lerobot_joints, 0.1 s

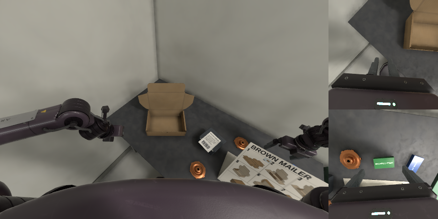R joints 65 96 -93 82 -63 6 -74, 301 -621 100, 0 0 -100, -47 -88 0, 110. L joints 86 73 -101 138 -70 -29 -31, 377 239 181, 34 0 -94, -1 -100 0, 26. Torso joints 859. Base. Head 0 53. Camera 129 -1 712, 60 0 -80, 0 -100 0
{"right_j1.pos": 65.3, "right_j2.pos": 95.8, "right_j3.pos": -93.3, "right_j4.pos": 82.1, "right_j5.pos": -62.8, "right_j6.pos": 6.1, "right_j7.pos": -74.2, "right_grip.pos": 100, "left_j1.pos": 86.0, "left_j2.pos": 73.3, "left_j3.pos": -101.0, "left_j4.pos": 137.6, "left_j5.pos": -70.3, "left_j6.pos": -29.3, "left_j7.pos": -30.5, "left_grip.pos": 24, "t1.pos": 859.1, "forward.pos": 0.0, "left.pos": 0.0, "turn_left.pos": 0.0, "pan.pos": 0.0, "tilt.pos": 52.8}

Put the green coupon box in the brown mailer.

{"right_j1.pos": 64.5, "right_j2.pos": 95.0, "right_j3.pos": -94.1, "right_j4.pos": 81.4, "right_j5.pos": -61.2, "right_j6.pos": 6.3, "right_j7.pos": -74.0, "right_grip.pos": 100, "left_j1.pos": 86.1, "left_j2.pos": 73.2, "left_j3.pos": -101.0, "left_j4.pos": 137.7, "left_j5.pos": -70.4, "left_j6.pos": -29.4, "left_j7.pos": -30.3, "left_grip.pos": 24, "t1.pos": 859.0, "forward.pos": -0.1, "left.pos": 0.0, "turn_left.pos": 0.0, "pan.pos": 0.0, "tilt.pos": 52.8}
